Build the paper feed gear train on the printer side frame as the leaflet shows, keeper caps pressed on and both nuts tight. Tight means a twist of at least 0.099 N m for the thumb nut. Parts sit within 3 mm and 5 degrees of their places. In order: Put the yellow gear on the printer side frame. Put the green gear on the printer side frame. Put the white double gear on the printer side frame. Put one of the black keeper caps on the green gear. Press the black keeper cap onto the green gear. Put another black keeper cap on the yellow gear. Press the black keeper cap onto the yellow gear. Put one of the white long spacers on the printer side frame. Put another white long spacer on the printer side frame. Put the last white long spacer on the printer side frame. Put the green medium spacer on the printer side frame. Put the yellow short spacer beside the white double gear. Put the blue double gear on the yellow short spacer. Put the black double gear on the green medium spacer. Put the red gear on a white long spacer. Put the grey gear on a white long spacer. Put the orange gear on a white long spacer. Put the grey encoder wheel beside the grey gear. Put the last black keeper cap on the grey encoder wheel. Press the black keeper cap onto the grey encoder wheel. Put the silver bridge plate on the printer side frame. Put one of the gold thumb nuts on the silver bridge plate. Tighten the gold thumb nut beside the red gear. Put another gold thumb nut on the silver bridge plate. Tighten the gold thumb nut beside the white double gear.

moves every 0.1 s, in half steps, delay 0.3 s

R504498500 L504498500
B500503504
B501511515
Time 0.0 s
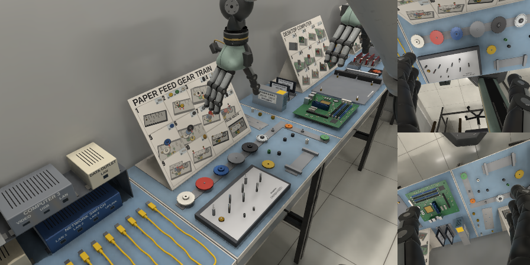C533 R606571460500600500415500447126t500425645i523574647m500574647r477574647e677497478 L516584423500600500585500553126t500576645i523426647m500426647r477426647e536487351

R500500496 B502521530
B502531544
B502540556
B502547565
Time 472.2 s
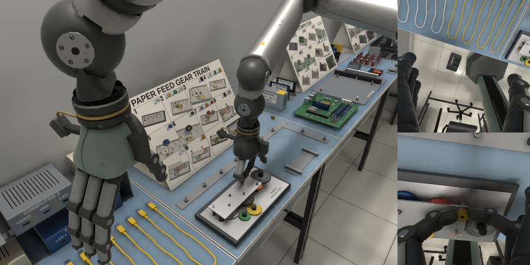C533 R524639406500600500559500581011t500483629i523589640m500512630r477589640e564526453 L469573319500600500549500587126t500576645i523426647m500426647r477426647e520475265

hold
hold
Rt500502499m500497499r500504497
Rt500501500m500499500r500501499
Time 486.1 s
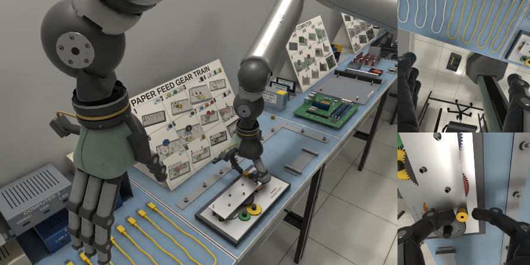C533 R523639406500600501429500570021t500480629i523602629m500518631r477602629e561517447 L469573319500600500549500587126t500576645i523426647m500426647r477426647e520475265

Rt500505500m500494499
hold
Rt500499500m500495500
Rm500495501
Rt500500499m500499500
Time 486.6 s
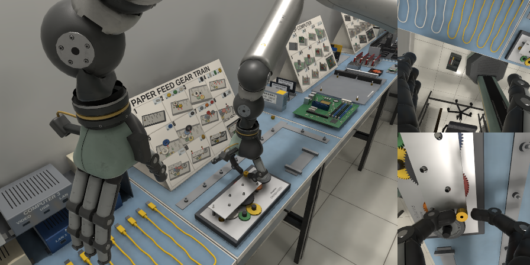C533 R523639406500600500429500570016t500482629i523602629m500516631r477602629e561517447 L469573319500600500549500587126t500576645i523426647m500426647r477426647e520475265

Rt500503499i500497503m500498498r500497503
Rt500504498i500494505r500495504
Rt500505499m500497498r500494505
Rt500504499i500494505r500494505
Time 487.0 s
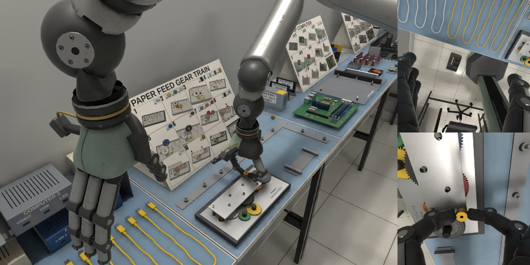C533 R523639406500600501429500570013t500481629i523602629m500511631r477602629e561517447 L469573319500600500549500587126t500576645i523426647m500426647r477426647e520475265

R502498500500510500500i500494505r500494505
R502498500500528500500i500494505m500496499r500493505
R502498502498552502500i500497502m500496498
R504500502500576502500i500500499
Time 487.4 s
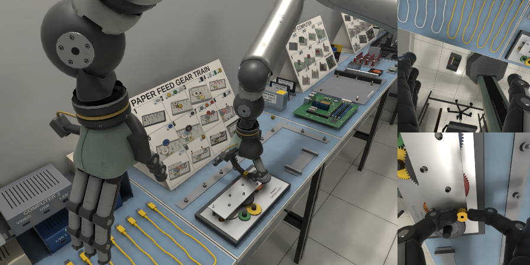C533 R523639406500600501430500571011t500483629i523596635m500512630r477596634e561517447 L469573319500600500549500587126t500576645i523426647m500426647r477426647e520475265

R504500502500590500500r500496502
R504500502500594500500
R504498502500596500500e505520512
R504498500500594500500e505518510
